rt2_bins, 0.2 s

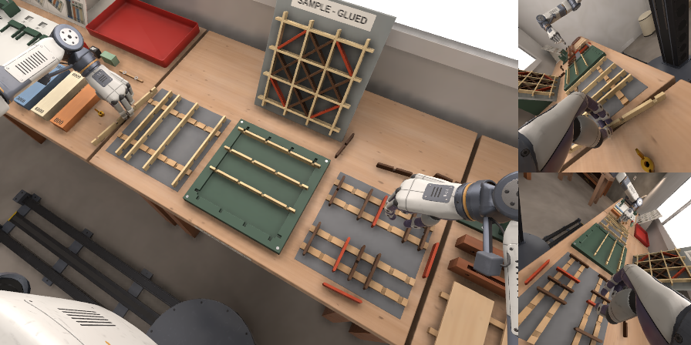R 554 -308 138, -1 0 -100, -1 100 0, 7, tips 15 31 124, 16 62 125, 6 44 74, -10 40 66, -21 39 59. L 520 471 19, -1 -8 -100, 9 99 -8, 1, tips 15 -38 124, 23 -53 125, 6 -54 125, -9 -40 61, -20 -38 54. Camera 262 -196 740, 36 27 -89, 52 -85 -5

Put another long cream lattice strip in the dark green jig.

0 128 128 128 128 128 128 237 128 128 128 128 128 128 128 128 128 128 128 128 128 128 128 128 128 137 128 128 128 255 128 128 128 128 128 128 128 128 128 128 128 128 128 128 128
